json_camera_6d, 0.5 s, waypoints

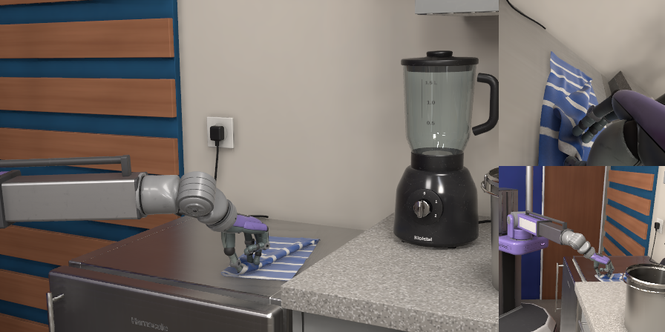R -6 198 1492, 15 93 33, 64 -35 68, 26, tips 15 27 122, 24 68 123, 6 68 123, -9 31 78, -18 33 71. Camera 1332, -2 -98 -18
{"arm": {"position": [-0.006, 0.198, 1.492], "rotation": [-0.750, -0.108, 0.652, 0.644, -0.346, 0.683], "gripper": 0.026, "thumb": [0.015, 0.027, 0.122], "index": [0.024, 0.068, 0.123], "middle": [0.006, 0.068, 0.123], "ring": [-0.009, 0.031, 0.078], "little": [-0.018, 0.033, 0.071]}}

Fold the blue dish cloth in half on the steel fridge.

{"arm": {"position": [-0.011, 0.201, 1.492], "rotation": [-0.807, -0.085, 0.584, 0.588, -0.186, 0.787], "gripper": 0.012, "thumb": [0.015, 0.035, 0.122], "index": [0.024, 0.062, 0.123], "middle": [0.006, 0.059, 0.123], "ring": [-0.009, 0.031, 0.078], "little": [-0.018, 0.033, 0.071]}}
